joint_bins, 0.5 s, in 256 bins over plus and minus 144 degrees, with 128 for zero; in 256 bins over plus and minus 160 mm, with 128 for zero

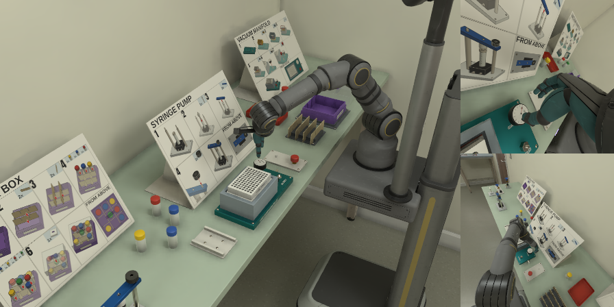R joints -56 30 2 79 -32 93 127, 368 301 109, 0 0 -100, 43 -90 0, 44, tips 13 12 104, 18 67 105, 4 69 105. Torso joints 530. Base. Camera -202 1471 974, 41 -72 -56, -87 -50 -1

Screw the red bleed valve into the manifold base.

133 112 130 150 121 101 102 141 128 123 128 128 131 128 128 130 128 128 128 128 128
